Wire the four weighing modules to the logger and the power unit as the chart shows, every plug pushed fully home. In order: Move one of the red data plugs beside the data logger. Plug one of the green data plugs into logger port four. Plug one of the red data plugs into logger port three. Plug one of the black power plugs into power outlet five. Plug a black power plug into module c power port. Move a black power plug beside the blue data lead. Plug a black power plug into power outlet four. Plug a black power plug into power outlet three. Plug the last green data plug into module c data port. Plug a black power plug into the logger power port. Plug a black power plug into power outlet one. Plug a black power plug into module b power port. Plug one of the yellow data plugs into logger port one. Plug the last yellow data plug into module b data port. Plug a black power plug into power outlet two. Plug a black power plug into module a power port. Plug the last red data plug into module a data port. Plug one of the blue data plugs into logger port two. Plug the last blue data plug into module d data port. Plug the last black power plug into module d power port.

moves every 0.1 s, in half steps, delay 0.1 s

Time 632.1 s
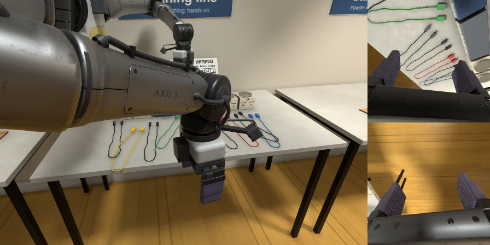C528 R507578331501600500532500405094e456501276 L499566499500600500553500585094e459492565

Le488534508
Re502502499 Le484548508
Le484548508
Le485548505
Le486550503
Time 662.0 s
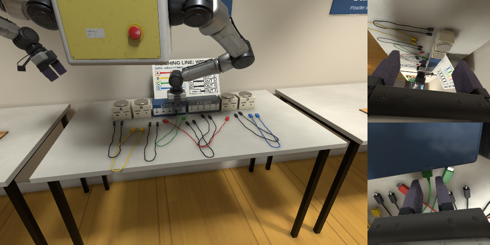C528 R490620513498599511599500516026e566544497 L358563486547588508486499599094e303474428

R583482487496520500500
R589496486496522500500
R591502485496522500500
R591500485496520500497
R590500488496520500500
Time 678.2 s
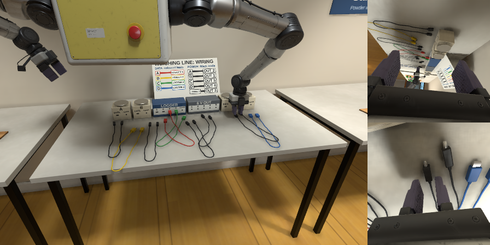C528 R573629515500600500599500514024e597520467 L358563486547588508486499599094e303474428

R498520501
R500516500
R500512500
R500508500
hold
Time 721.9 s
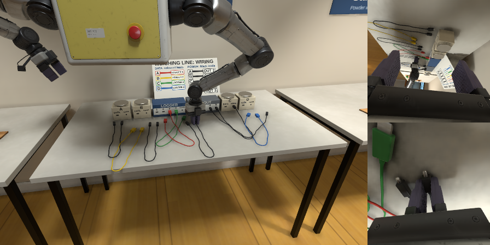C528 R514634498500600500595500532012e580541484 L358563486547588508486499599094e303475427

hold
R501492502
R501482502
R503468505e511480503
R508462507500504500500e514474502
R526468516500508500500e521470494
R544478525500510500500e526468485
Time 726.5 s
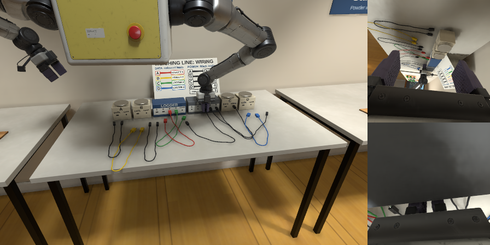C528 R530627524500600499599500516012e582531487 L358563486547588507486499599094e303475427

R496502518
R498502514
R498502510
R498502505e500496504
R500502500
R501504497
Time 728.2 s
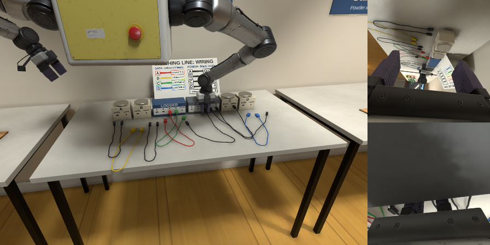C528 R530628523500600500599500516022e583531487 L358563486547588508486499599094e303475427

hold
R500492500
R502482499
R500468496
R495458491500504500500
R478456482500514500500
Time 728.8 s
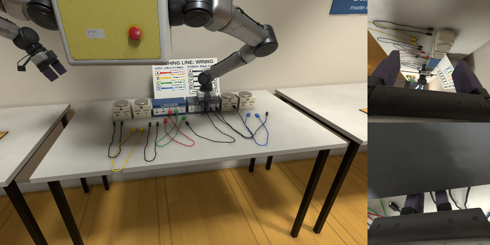C528 R530624523500600500599500516022e584529486 L358563486547588508486499599094e303475427

R455460474500522500503
R434474468500526500500
R425488467500528500500
R423496468500530500500e468530525
R424502469500530500500e462534526
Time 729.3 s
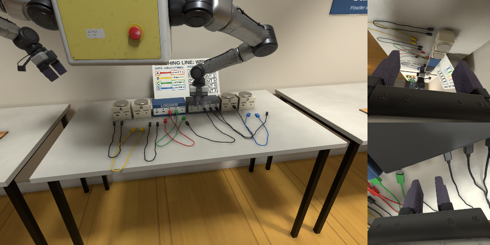C528 R517616516500600500600500497025e583531487 L358563486547588508486499599094e303475427

R424508469500528500500e456542524
R426514470500528500500e456546520
R450528481500524500500
R475540490500518500500
R494536496
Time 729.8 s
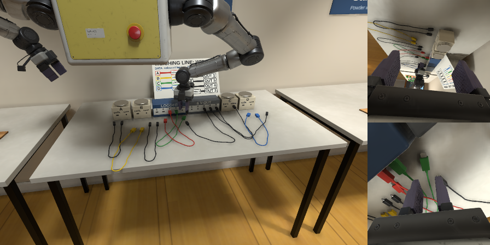C528 R499619508501600500596499472025e573541493 L358563486547588508486499599094e303475427

R497524499
R500512500
hold
hold
R501506502
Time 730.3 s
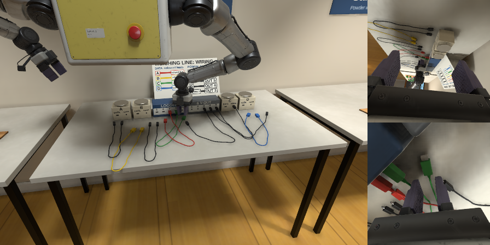C528 R498624508501600500595499468025e570545492 L358563486547588508486499599094e303475427

R500512504
R502520508
R505526509
R504528507
R502526504
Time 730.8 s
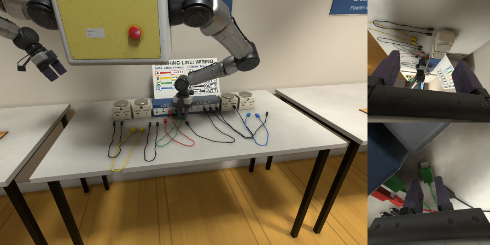C528 R499629509501600500595499468025e569546492 L358563486547588508486499599094e303475427

R500522500
R500518500
R500512500
R498508501
hold
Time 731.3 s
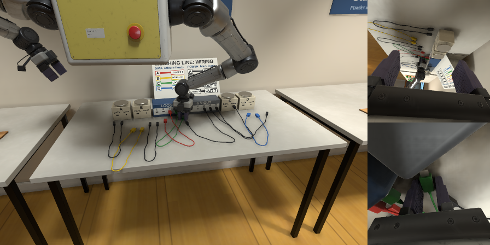C528 R499634510501600500595499468025e568549491 L358563486547588508486499599094e303475427

hold
hold
R502500499500498500475
hold
R500500500500500500500
hold
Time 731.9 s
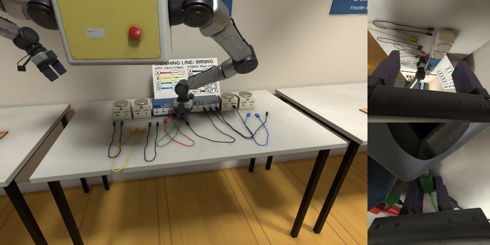C528 R499634510501600500595499469025e568549491 L358563486547588508486499599094e303475427

hold
hold
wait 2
R501492497e503492505
R501482497
R503468496500498500500
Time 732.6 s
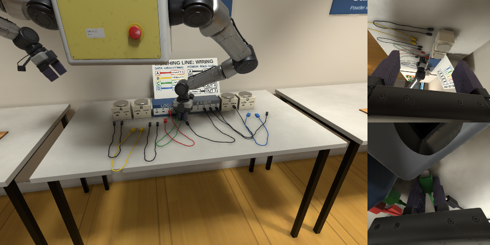C528 R498634509501600500595499469017e568548492 L358563486547588508486499599094e303475427

R504456494
R506442490500494500500
R511434490500490500500
R529436490500488500500
R547446487500488500500e546450481
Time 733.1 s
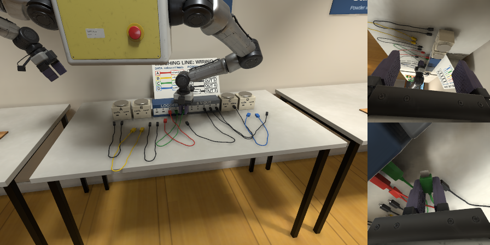C528 R500621508500600500596500473017e573542491 L358563486547588508486499599094e303475427

R565460487500490500500e554448470
R575474489498490501500e555450458
R580484489497488499500
R580486490500488500500
R581492492500488500500
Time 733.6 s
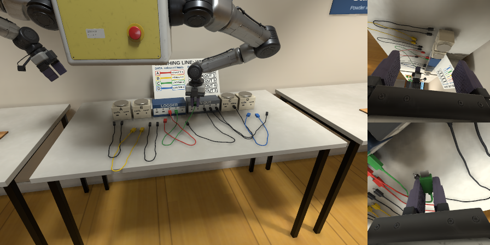C528 R517611505500600500599500483017e587530482 L358563486547588508486499599094e303475427

R583496496500488500500
R583500496499490498500
R580504495499490498500
R580508498502488499500
R581510501500488500500
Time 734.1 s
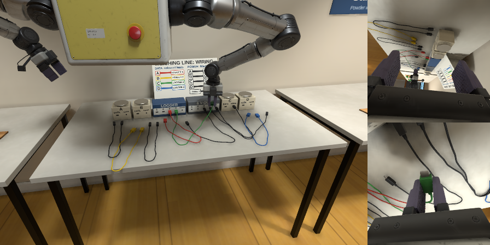C528 R538610503501600500600499494017e597519468 L358563486547588508486499599094e303475427

R581512501500488500500
R580514502500490500500
R575522507500490500500e508482485
R565530518500488500500
R541538533502488499500
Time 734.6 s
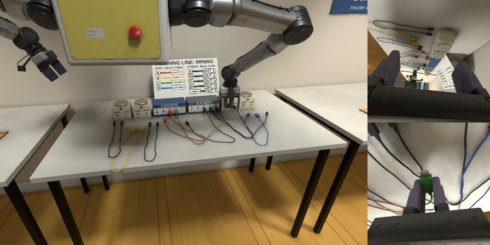C528 R560614504500600500600500504017e600513459 L358563486547588508486499599094e303475427

R518544540500490500500
R502542544500492500500
R495534543502492499500
R494522541502494499500
R493514539500494500500
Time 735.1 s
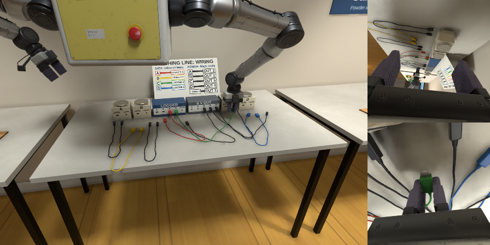C528 R565625514500600500599500513017e597519468 L358563487547588508486499599094e303475427

R494508537
R494506532
R495504525
R495504521
R497502515
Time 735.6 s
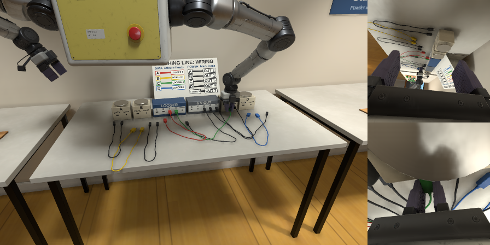C528 R563627523500600500599500516017e593522474 L358563486547588508486499599094e303475427

R498500510
R500500504
hold
hold
R497502504
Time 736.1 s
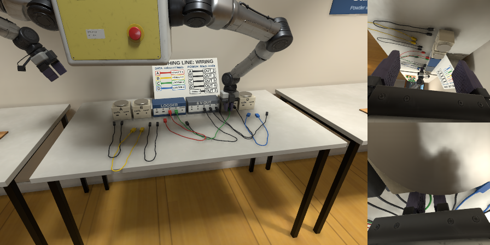C528 R563628525500600500599500516017e592523476 L358563486547588508486499599094e303475427

R496502506
R497500508
R501500506
R501500506
R499502507
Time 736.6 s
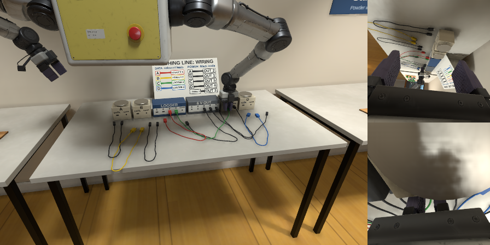C528 R562628527500600500599500516017e592524477 L358563486547588508486499599094e303475427

R498502510
R497502511
hold
R497502508
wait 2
R497502511
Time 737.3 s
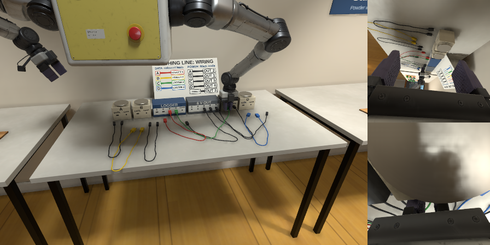C528 R562628527500600500599500516017e591524478 L358563486547588507486499599094e303475427

R496502513
R495502516
R496502518
R495504521
R496502518
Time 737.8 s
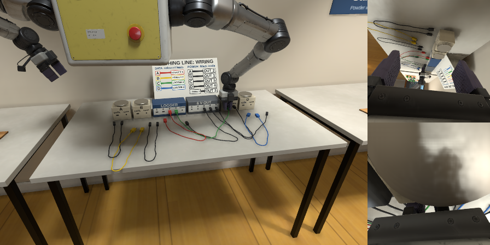C528 R562628529500600500599500516017e591524478 L358563486547588507486499599094e303475427

R495502521
hold
R494504523
R494504523504500500500
hold
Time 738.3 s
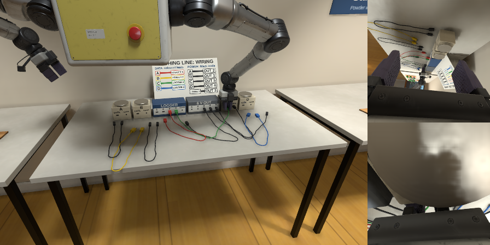C528 R562628529500600499599500516017e591524479 L358563486547588507486499599094e303475427

hold
R496502518
R496502513
R496502509500500500500
R498502505
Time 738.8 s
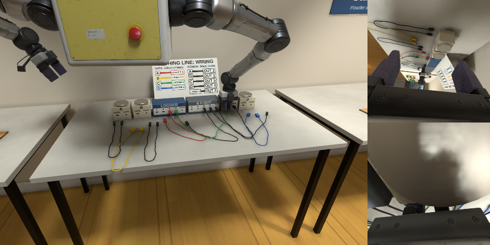C528 R562628529501600500599499516017e591524478 L358563486547588507486499599094e303475427

R498502501
R498502496
hold
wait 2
R498502496498500501515
R498502496498500501509
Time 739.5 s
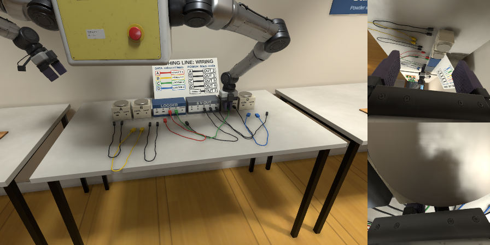C528 R562628529501600501599499516017e591524478 L358563487547588508486499599094e303475427

hold
hold
hold
R499500498
hold
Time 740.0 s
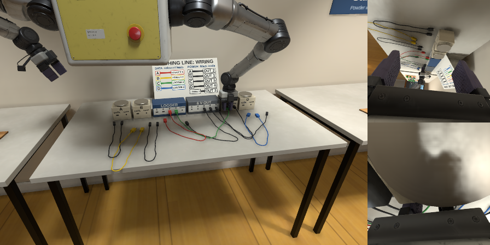C528 R562628528500600500599500516026e591524478 L358563486547588508486499599094e303475427

hold
hold
R501492497
R501480497
R502466495
R497456490500498500500e515470486
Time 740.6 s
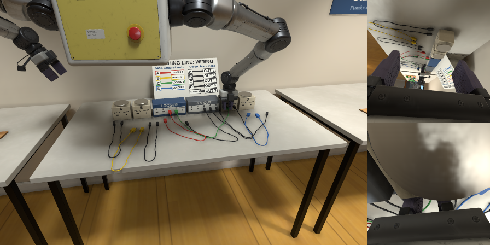C528 R562626528500600500599500516026e592523477 L358563486547588508486499599094e303475427

R475454477500496500500
R450464467500496500495
R430482459500494500500
R425496458500494500500
R424500456500494500505
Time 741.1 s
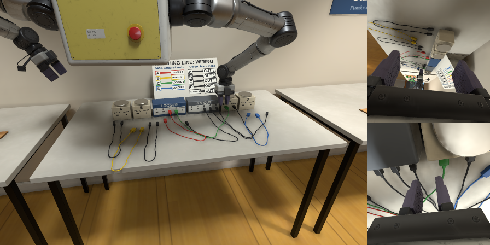C528 R553616521500600500598499519026e595519474 L358563486547588508486499599094e303475427

R423500454500494500500
R423500454500494500500
R426498457500494500500
R425500459498494501500e480522526
R425500459498494501500e475526531
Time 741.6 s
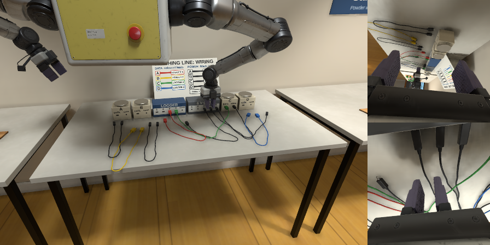C528 R533616509501600501597499524021e592524477 L358563486547588508486499599094e303475427

R420500458500494500500e471532531
R421500455500494500500e467538528
R422502457500494500500e464540530
R427506463500494500500e461542529
R445516472500494500500e464538523
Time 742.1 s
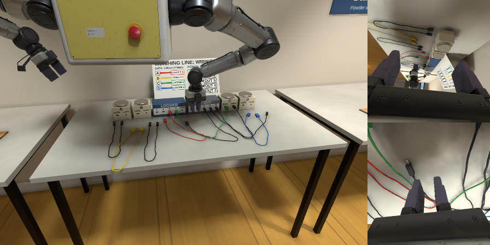C528 R513616498501600501595499530021e583533485 L358563486547588508486499599094e303475427

R466528481e473532514
R485530492
R496522497
R500512500
hold
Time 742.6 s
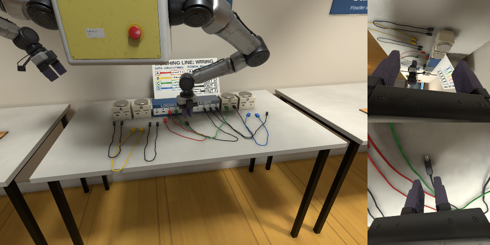C528 R504622494501600501595499532021e577540488 L358563486547588508486499599094e303475427

hold
hold
R502504504
R502508508
R500516513
R497522517
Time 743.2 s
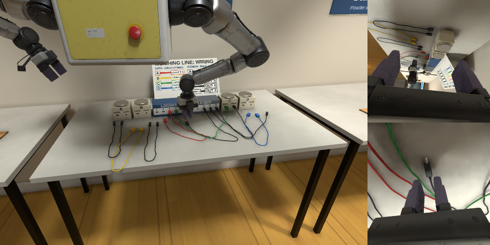C528 R504624495501600501595499532021e577541488 L358563486547588508486499599094e303475427

R498524519
R499524516
R499526512
R498526505
R499524498
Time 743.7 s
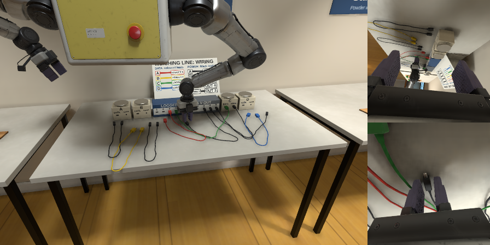C528 R504630499501600501595499532021e574543489 L358563487547588508486499599094e303475427

R502518490
R506512486
R505506484
R504502487
R503500492
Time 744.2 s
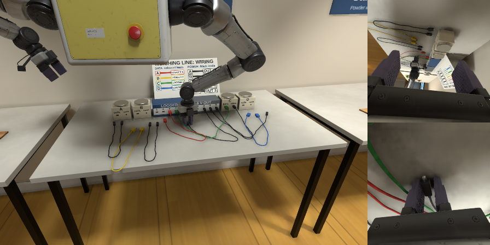C528 R505634496501600501595499532021e573546488 L358563486547588508486499599094e303475427

hold
hold
hold
R500500500500500500479
hold
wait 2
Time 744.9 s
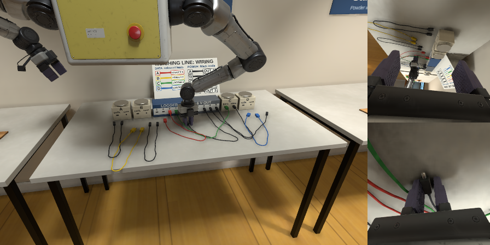C528 R505634495501600501595499532016e574546487 L358563486547588508486499599094e303475427

hold
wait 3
R501494502
R500488504
R497480508
R495474512e502484513
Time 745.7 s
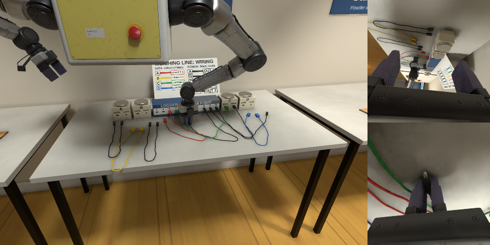C528 R505633496501600501595499532012e574545487 L358563486547588508486499599094e303475427

R491470522500506500500e500484518
R488472533500514500500e496488518
R483482542500516500500
R481494546500516500500
R482502545500514500500
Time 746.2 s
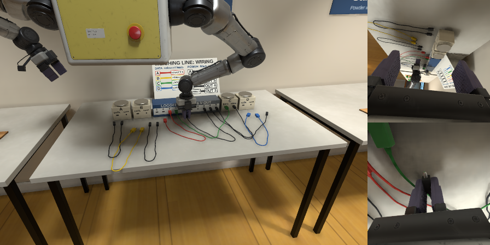C528 R502626502501600501597499525012e573542491 L358563486547588508486499599094e303475427

R486504539500512500500
R492504533500508500500
R494502528
R497502524
R497502520
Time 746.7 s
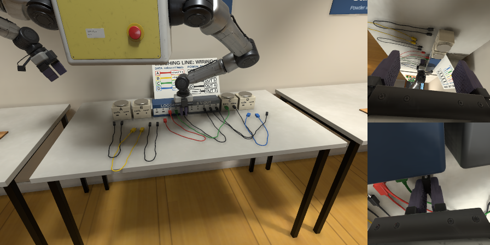C528 R499627512501600500599499516012e569543495 L358563486547588508486499599094e303475427

R498502514
R498502510
hold
hold
hold
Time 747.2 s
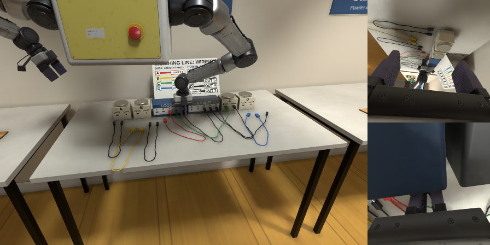C528 R499628516501600500599499516012e568543496 L358563486547588508486499599094e303475427

R500500504
R499498507
R499498507
R498500505
R498500505
R497500508
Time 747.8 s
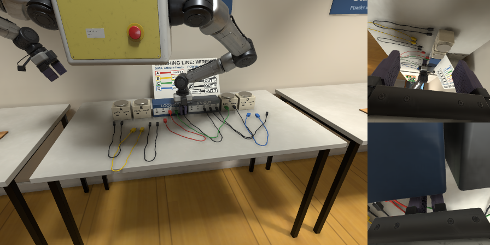C528 R499628517501600500599499516012e567543497 L358563486547588508486499599094e303475427

R498500510
R497500511
hold
hold
R497500508
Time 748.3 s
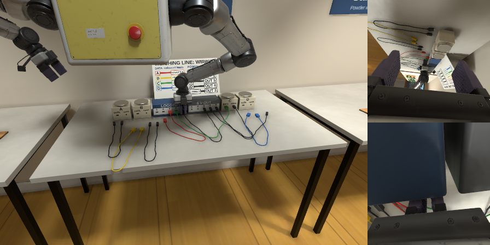C528 R498627518501600500599499516012e567543497 L358563486547588508486499599094e303475427

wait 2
R497500511
R497500515503500501500
R496500518
R497500520e494494510
R496500522
R496502522504500500500
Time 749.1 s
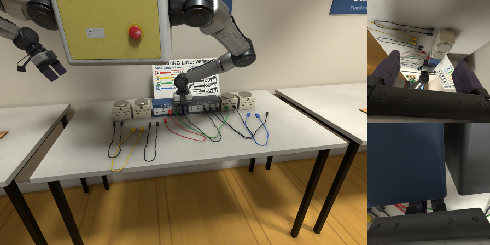C528 R498627519501600500599499516012e566543498 L358563486547588507486499599094e303475427

R496502522
R497502524
hold
hold
R497502520
R497502515503500501500
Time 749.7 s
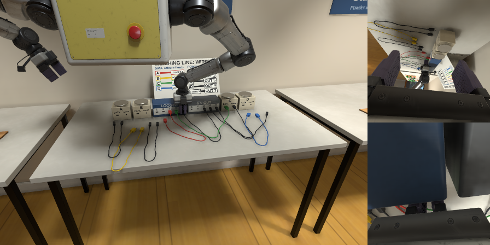C528 R498628519501600500599499516012e566542499 L358563486547588507486499599094e303475427

R498502510
R498502505
R498500501500500500500
R500500496
hold
